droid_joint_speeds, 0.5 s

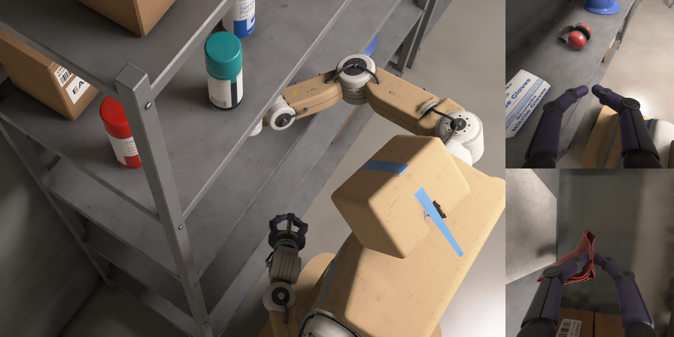R joints 72 17 -87 77 15 -39 71, 681 -52 1061, 95 31 -9, 9 3 100, 1, tips 0 -8 147, 0 10 148. L joints 0 5 -44 104 -24 -48 98, 298 -74 769, 36 -67 -65, -88 -47 0, 4, tips 0 11 146, 0 -9 147. Torso joints 489. Camera 8 523 2578, 23 -34 -91, -83 -56 0

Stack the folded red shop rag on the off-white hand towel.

[-0.04, -0.21, -0.06, -0.22, 0.01, -0.07, 0.05, 1.00, 0.000, -0.018, 0.014, 0.000, 0.022, 0.022, 0.00, 0.00, 0.00, 0.00, 0.00, 0.00, 0.00, 0.97, 0.000, 0.000, 0.000, 0.000, 0.000, 0.000, -0.001]
